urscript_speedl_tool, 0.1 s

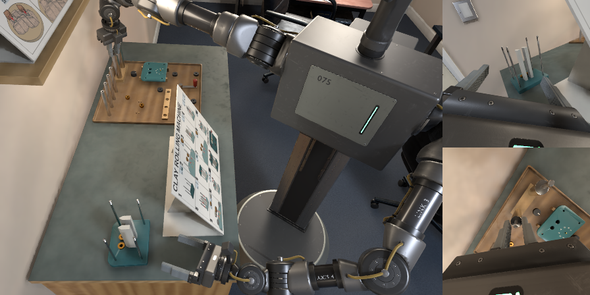R -408 766 1140, -15 98 12, 65 1 76, 23. L -68 799 297, -95 0 30, 26 50 83, 110. Base. Camera 920, 5 77 64, 100 -7 0

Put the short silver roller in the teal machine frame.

speedl(in_tool([0.002, -0.002, 0.005, 0.00, 0.00, 0.00]), a=5) # right
rq_move(254) # right
speedl(in_tool([0.000, 0.000, 0.000, 0.00, 0.00, 0.00]), a=5) # left
rq_move(0) # left
set_base([0.000, 0.000, 0.00])
